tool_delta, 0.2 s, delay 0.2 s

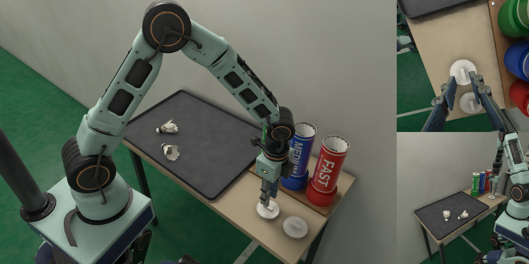R 166 766 569, 0 100 0, 69 0 73, 30. Camera 845, -4 66 75, 100 6 0

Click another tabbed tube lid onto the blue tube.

R500499530500500500500
